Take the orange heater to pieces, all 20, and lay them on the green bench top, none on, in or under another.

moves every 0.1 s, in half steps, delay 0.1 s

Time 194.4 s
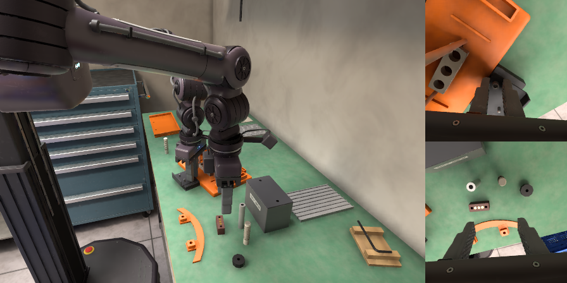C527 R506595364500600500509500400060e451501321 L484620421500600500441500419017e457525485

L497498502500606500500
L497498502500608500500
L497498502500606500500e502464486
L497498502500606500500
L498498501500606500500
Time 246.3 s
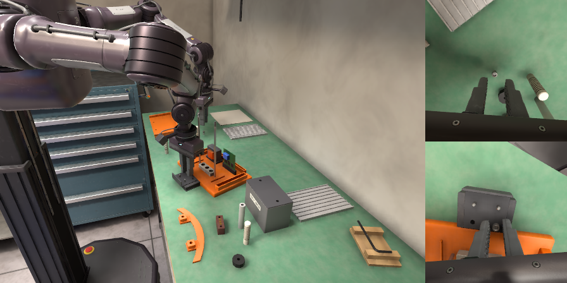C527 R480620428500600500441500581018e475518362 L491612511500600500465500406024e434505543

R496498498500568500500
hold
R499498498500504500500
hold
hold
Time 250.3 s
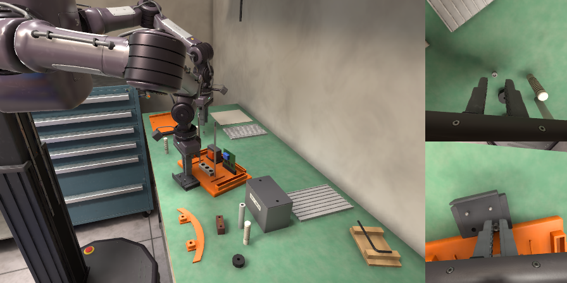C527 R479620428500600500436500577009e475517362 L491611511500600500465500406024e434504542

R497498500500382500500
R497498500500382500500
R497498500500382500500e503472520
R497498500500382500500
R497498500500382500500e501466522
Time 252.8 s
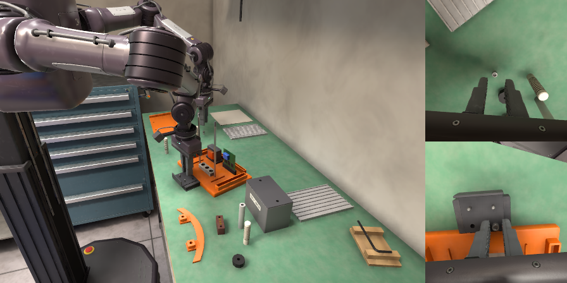C527 R479619428500600500460500592017e475520361 L491611511500600500465500406024e434504542

hold
hold
R497498500500500500500
hold
R497498500500492500500
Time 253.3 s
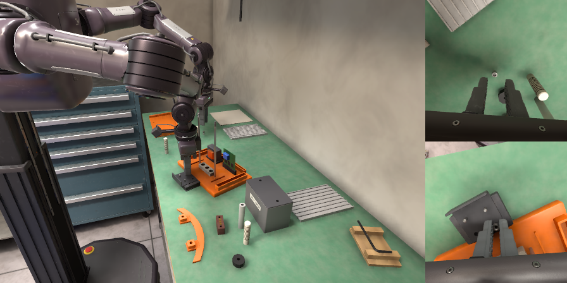C527 R480619428500600500479500598009e474521361 L491611511500600500465500406024e434504542

R497498500500450500500
R497498500500406500500e505476514
R497498500500386500500
R497498500500382500500
R497498500500382500500e503470518
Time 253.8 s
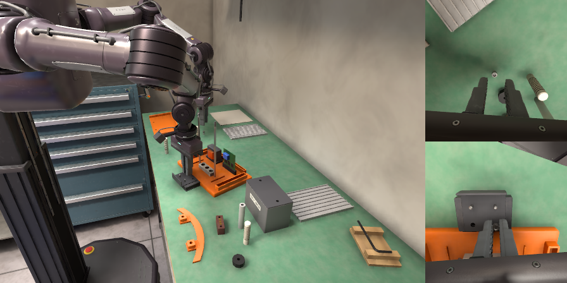C527 R480619428500600500421500561009e475515363 L491611511500600500465500406024e434504542

R497498500500384500500
R499498498500384500500e503468520
R499498498500382500500
R499500498502382499500
R498498497502392499500e499470516
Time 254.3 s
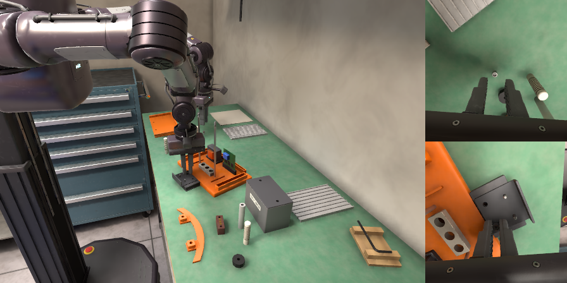C527 R479619428500600499411500455009e476507368 L491611511500600500465500406024e434505543

R499492498500432500500
R499484498
R499480498500496500500
R499480498
hold
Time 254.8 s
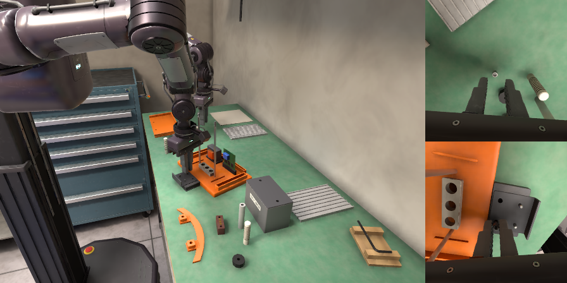C527 R480616428500600500437500423009e475501369 L491611511500600500465500406024e434505543

hold
hold
R501492484 L498480497
R504484465 L496456491500500500496
R508480434 L494426472499504498500
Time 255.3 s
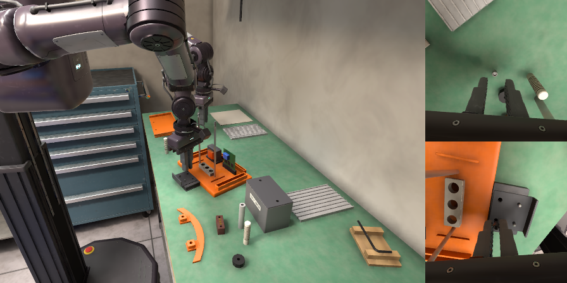C527 R480614426500600500436500423009e475500365 L491609511500600500465500406024e433503543

R512480409 L489406451500508500500
R516482394e468516389 L486402431501512502500
R518486387e456542376 L483408416501516502500
R520490383e447530392 L481418404500518500500e519444461
R520490386500498500500e440522405 L479426398500518500500e524438448
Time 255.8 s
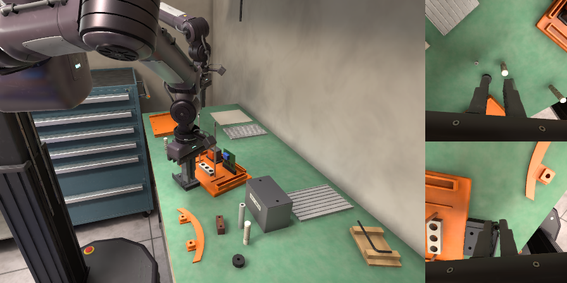C527 R484610400500600500436500423009e464503336 L488585494500600500455500411020e434490539

R518492387e436516418 L476434393500520500500e527436435
R517496385 L475444389500522500500e528446430
R518500387 L475452386500522500500e531462427
R519504389e444520452 L474462385498522501500e532476426
R519510389498498501500e447524459 L476472383498522501500
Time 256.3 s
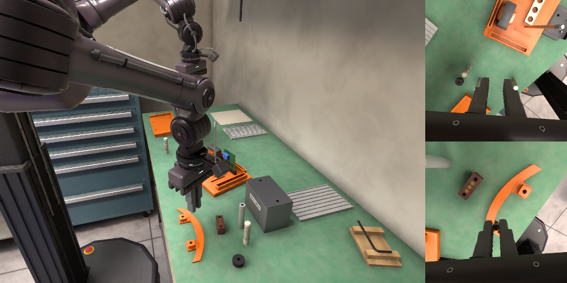C527 R490609368500600501437500422009e445507316 L481569464501600501438501421020e441476520

R518520390e459516471 L475482382498522501500
R516530401e471516481 L474498380500522500500
R513540416499500498500e484518489 L475516382500522500500
R508540444 L476544393498520501500
R504534472 L479566408497518500500
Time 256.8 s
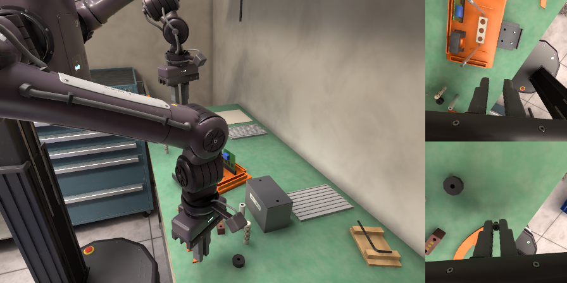C527 R494618341499600500438500422009e437512311 L475569431500600501423500436020e449478494

R500524493 L485586436499514498500
R498516501499500498515 L490590463499508498500
L494570485e520550473
L496542498
L500520503
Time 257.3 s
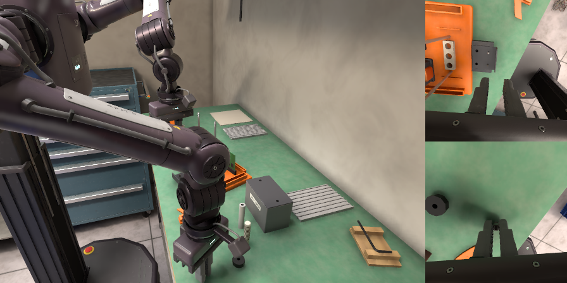C527 R495623339500600500438500422009e439512312 L472589417500600501418500443020e455490483

hold
hold
L497498502
hold
hold
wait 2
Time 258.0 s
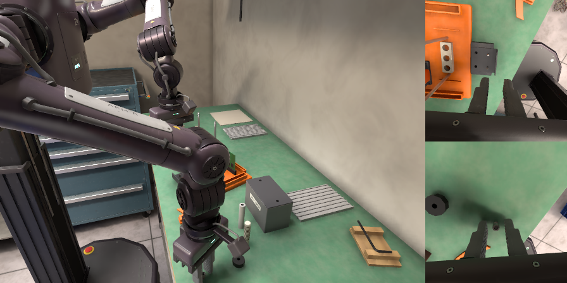C527 R495623339500600500438500422024e438512312 L472591417500600500418500443020e455490483

R497498502 L497500502
R498498504 L496500505
hold
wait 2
R497486502 L498518501
R496474501 L497540500
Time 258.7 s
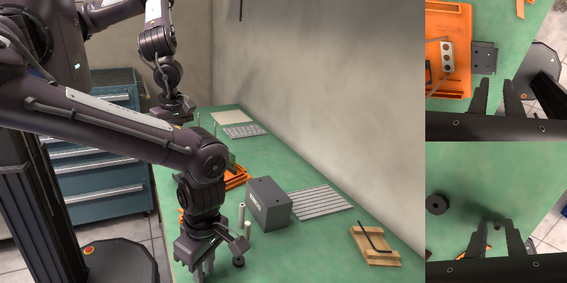C527 R495623339500600500438500422024e438512312 L472591418500600500418500443020e455491483

R496460501 L496572501
R498452501 L498596501
R498458501 L498594501
R498470504 L497578502
R497484502 L497552502
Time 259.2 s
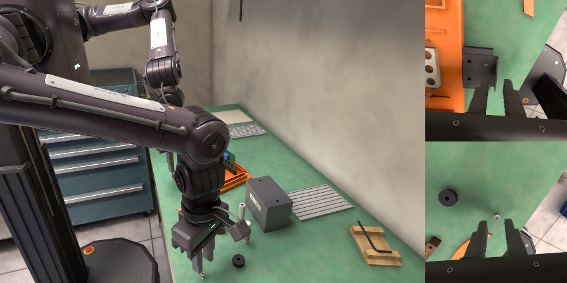C527 R495613339500600500438500422024e434511310 L472613418500600500418500443020e457505478

L498528501499500498480
L498510501e501520502
Le500512500
hold
R498498501
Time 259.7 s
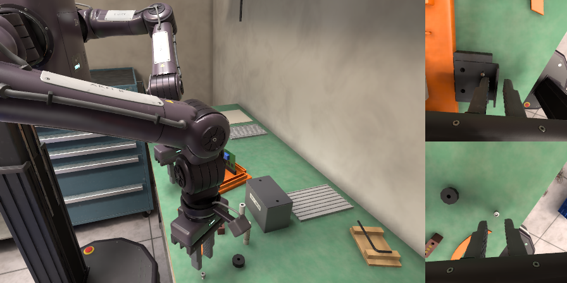C527 R495611339500600500438500422024e434511309 L472619418500600500418500443017e457508478

hold
hold
L497490502
L497482502
L498476501
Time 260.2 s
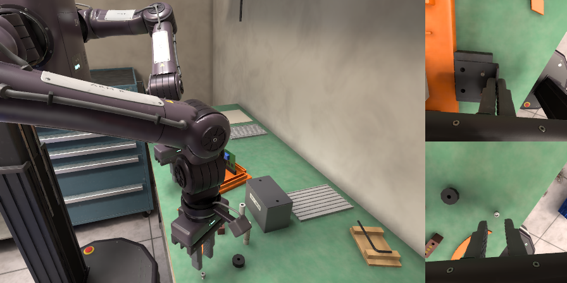C527 R495612339500600500438500422024e434511309 L472618418500600500418500443002e458507479

L497474502
L498482501
hold
hold
hold
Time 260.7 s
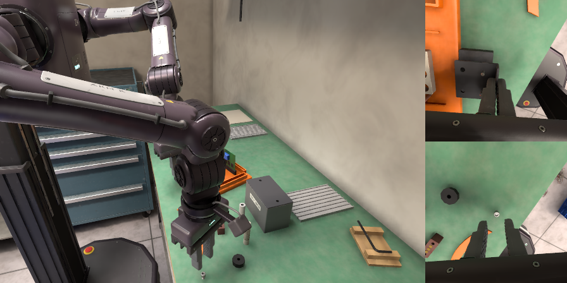C527 R495611339500600500438500422024e434511309 L472614418500600500418500443002e457505480

R501484512 L496482511500494500500
R503468528500502500496 L491464524500486500500
R508456558500506500500 L484450552500466500500
R517452587498508501500 L478442578500446500500
R523452608498508501500 L474442599500434500500
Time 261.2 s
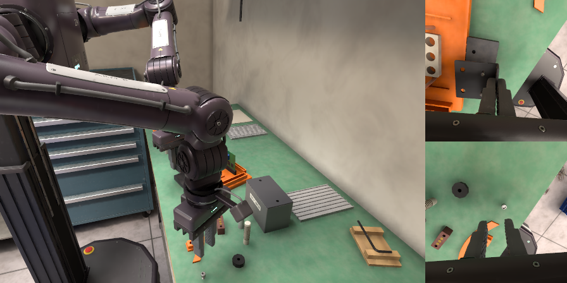C527 R497605348500600500435500424020e440509313 L470606425500600500431500428002e457500493

R525458614498510501500 L472450610501428502500
R523466615500510500500e575472564 L470462614501422502500
R524468617501510502500e576460578 L467472614501420502500
R524470617500510500500e572456591 L467490614500418500500
R523472615498512501500e565468594 L469510615500420500500
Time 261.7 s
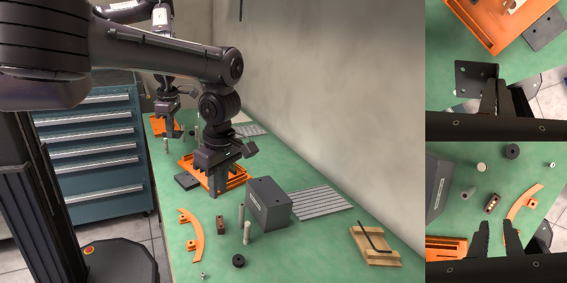C527 R505595379499600499429499430020e460500331 L463596455500600500495500400002e447499525

R525472618500512500500e558468602 L471536609501426502500
R525476618500510500500e550476605 L473562595501434502500
R527478617500510500500e543490608 L478584568500452500500
R524482617500510500500e535498611 L486594545502470499500
R523486608500510500500e523490612 L492578523502484499500
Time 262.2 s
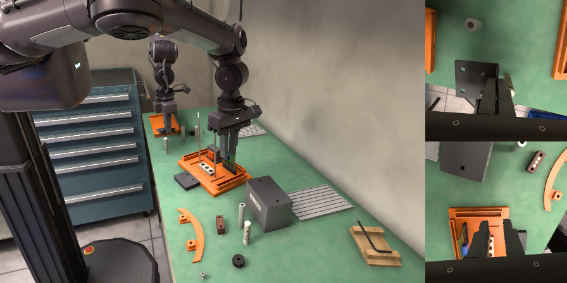C527 R512588412498600498422498438020e472495359 L457611480500600499552500415002e435510542

R520490595500508500500e514492606 L496554508502492499500
R513494565500506500500e507502577 L497532502
R506500538 L497518500500500500518
R501502514502502499500 L498508497
R498500501
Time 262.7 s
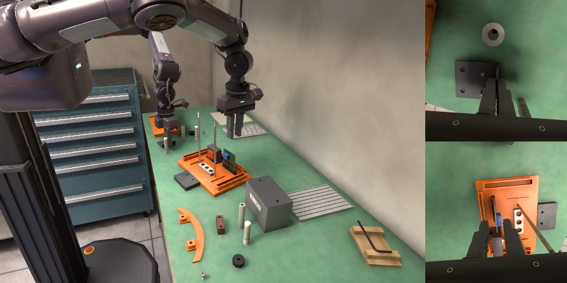C527 R517587431497600498418497443020e475494377 L456623483500600500557500418002e435515542

hold
hold
L499498498
hold
hold
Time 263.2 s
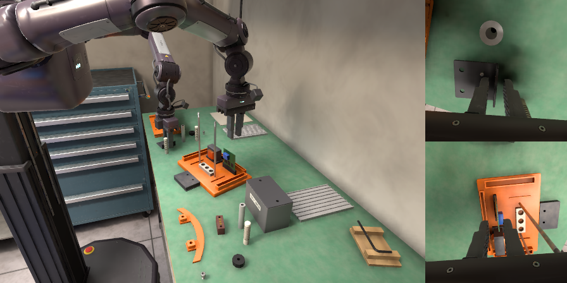C527 R517587431498600498418497443020e475494376 L456623482500600500557500418020e436515542

hold
hold
R498500494 L499498496
hold
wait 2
R496512498 L499488498
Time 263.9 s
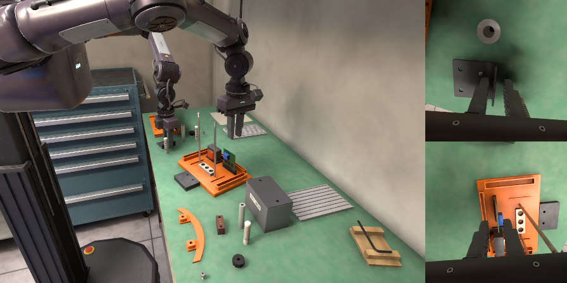C527 R517587431498600498418497443020e475494376 L456623482500600500557500418020e436515542

R497530500 L499476498
R499552498 L499460498
R497570500 L497452500
R496568498 L499458498e497474502
R496552498 L499472498
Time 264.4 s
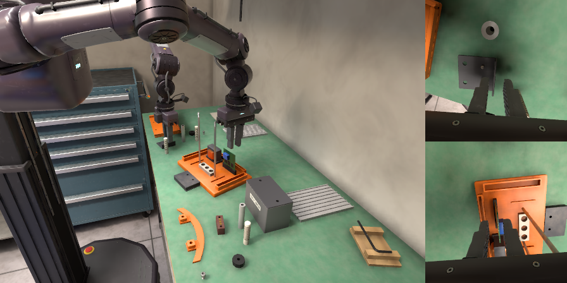C527 R517600431497600498418497443020e476502378 L456615482500600500557500418020e434510543

R499534498 L496486498
R497520500
R499508498
hold
R498498497
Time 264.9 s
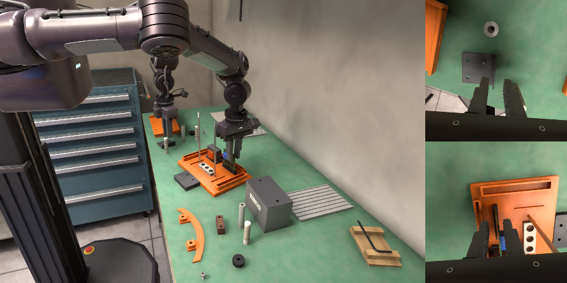C527 R517608431498600498418497443020e476506379 L456612482500600500557500418020e434508543

R496498498500498500480
hold
hold
hold
hold
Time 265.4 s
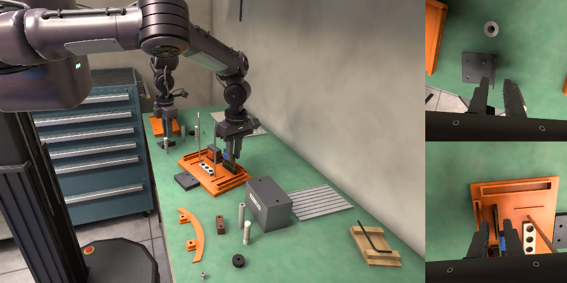C527 R517608431498600498419497442016e476506379 L456612482500600500557500418020e434509543

hold
R498496497
R498488497
R498476497
R496468498
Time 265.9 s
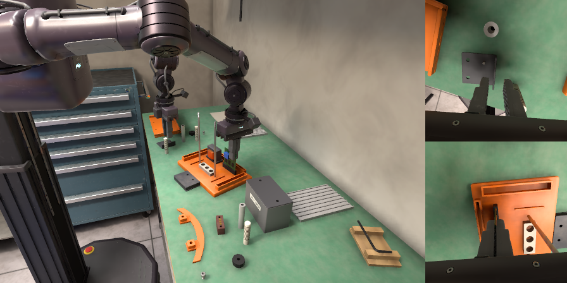C527 R517606431498600498418497442001e476504378 L456612482500600500557500418020e434509543

R496466498
R496476498
hold
hold
hold
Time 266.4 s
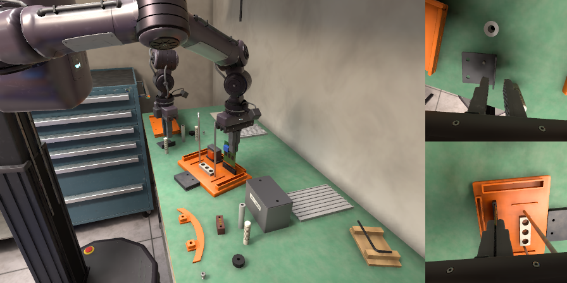C527 R517600431498600498418497442001e476502377 L456612482500600500557500418020e434509543

R512490496503502498500
R528478491504504495500
R555474474509506488500
R581478455513508480500e498494464
R594486438515510476500e496496451
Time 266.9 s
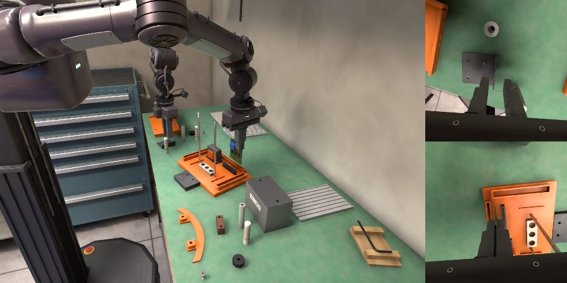C527 R526597427504600503417505445001e476500372 L456612482500600500557500418020e434509543

R594492428517510475500 L499496498
R588496417517512473500 L500484497
R582500412516512471500 L504464495500500500540
R575504407516512471500 L519442486500500500540
R569510402515512469500 L538424474500500500540
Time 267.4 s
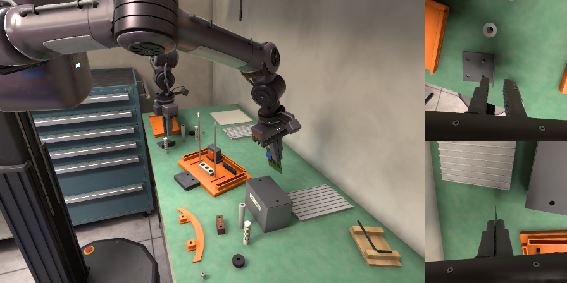C527 R551596406529594516416533457001e472503352 L457607481500600500557500418020e434505543

R562516399513512470500e476528438 L557426460500500500540e534452455
R554520398513512470500e477530445 L573438451500500500536e544442438
R545526397513512470500 L584452445e548458427
R536534394511510472500 L589464442e548478424
R523544401509508476500 L590474441
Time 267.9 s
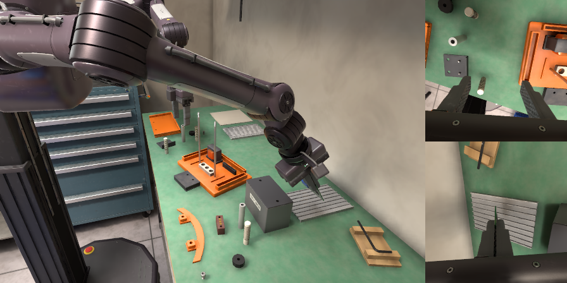C527 R567602378556580521425560472001e464512336 L477590468500600500557500418072e445493527

R511548414507508480500 L593482441
R501546444504506485500 L584492445
R496536471501504492500 L571500455
R494524489 L549504471
R496514498500500497539 L525506487
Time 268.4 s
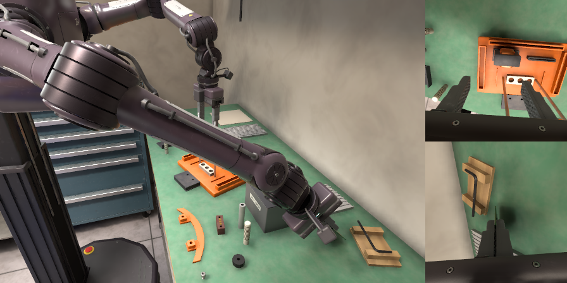C527 R570614360567571521432570479001e461521332 L500587453499600500557500418072e454495506

R494506502 L509504496
L500502500
hold
hold
hold
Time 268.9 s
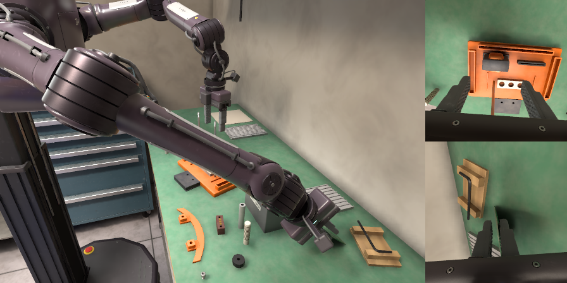C527 R569615360568570522433571479025e461522332 L502588452500600500557500418072e454495505

hold
hold
R497500502
R490512500 L497498502500498500500
R483522497
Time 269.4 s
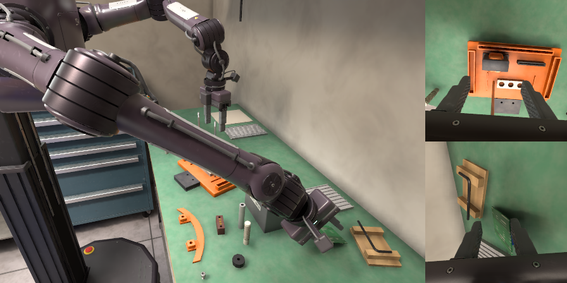C527 R569616360568570522433571479040e461523332 L502588452500600500557500418072e454495505

R474516492
R468502491
R467496492 L496498501
R471496494
R482496496
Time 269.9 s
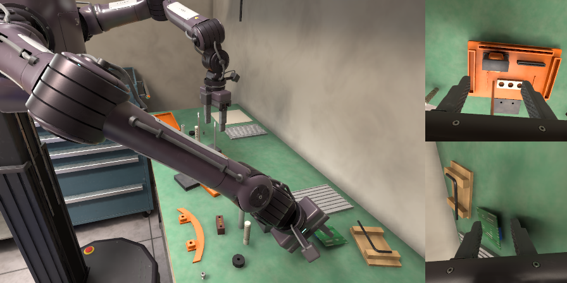C527 R562619358568570522433571479040e456522327 L502588452500600500558500418072e454495505

hold
hold
hold
R497498502
hold
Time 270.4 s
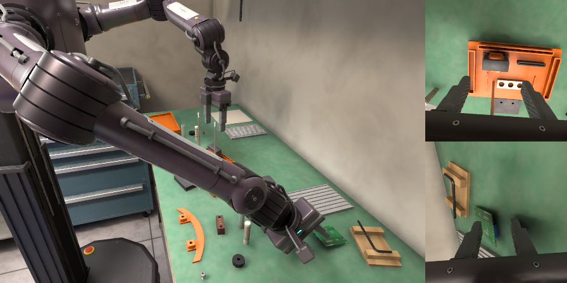C527 R561619357568570522433571479040e456522326 L502588452500600500558500418072e454495505

L495498504
R496496505
hold
hold
hold
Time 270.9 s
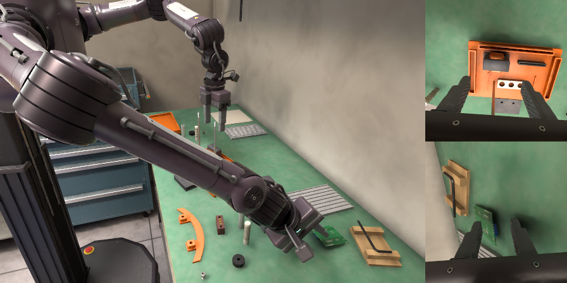C527 R561619358568570522433571479040e456522326 L502588452500600500558500418072e454495505

R492484499500500503500 L497510502
R485468496497500510500 L497522502
R468452491492500523500 L497534502
R450444487488500534500 L497542502
R438446484487500542500 L497552502
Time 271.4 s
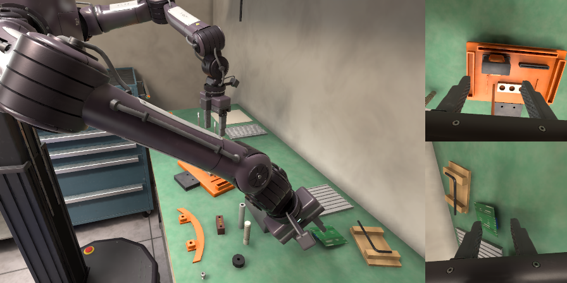C527 R555610356556581518423559475040e453514323 L502596452499600500558500418072e455499505

R433452480485500546500 L497558502
R430456480484500549500e527456530 L497554502
R430458480484500549500e533466538 L498546501
R434460482485500546500e531476539 L498536501
R438466484487500542500 L497528502e503514488
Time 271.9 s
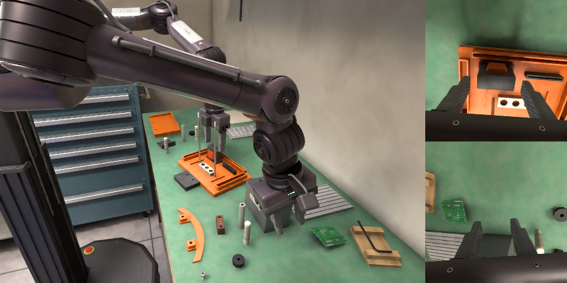C527 R537599350516598506406517470040e457504327 L502610452499600500558500418072e457508502

R453474487490500530500 L497516502e503504490
R470482493494500519500 L496510501500500497473e501508492
R482492496496500511500 L496506501
L498500501
hold
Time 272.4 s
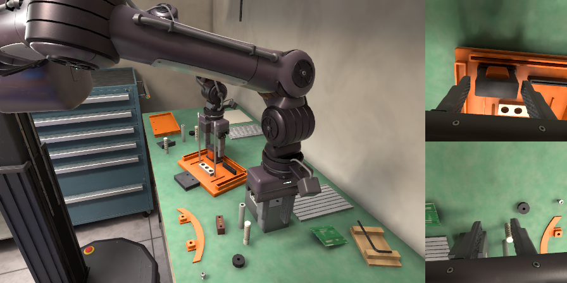C527 R530595348500600500405500469040e461501332 L502613452501600500558500418072e457508502

hold
hold
hold
L497488502
L497476502
L498464501
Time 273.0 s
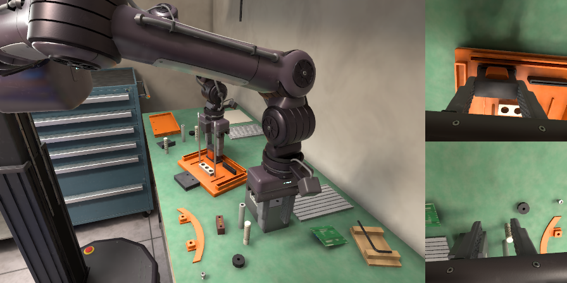C527 R531595348500600500405500469040e461501332 L502612452500600500557500418056e457507502

L497462502
L496470501
hold
hold
hold
